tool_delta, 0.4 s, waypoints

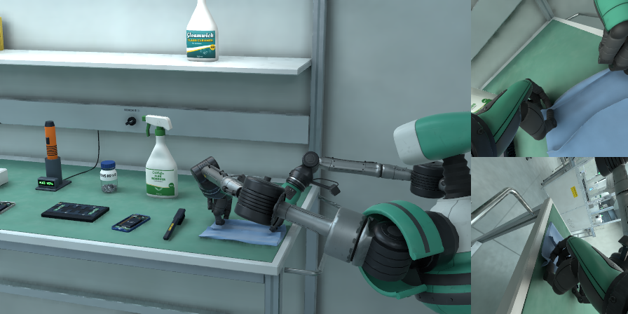R 105 675 1607, -38 91 14, -44 -4 -90, 0, tips 18 41 104, 19 56 105, 6 43 68, -10 40 60, -21 40 54. L -38 677 1660, -1 100 0, -31 0 -95, 0, tips 17 -34 107, 20 -48 107, 7 -44 67, -10 -40 59, -21 -39 54. Camera 1493, 0 27 96, 100 0 0

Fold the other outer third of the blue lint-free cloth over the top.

R496499492500500500500t501509496i502490496m500500496r500500497l500500497 L499500492500500500500t502490494i502510493m500499496r500499498l500499498
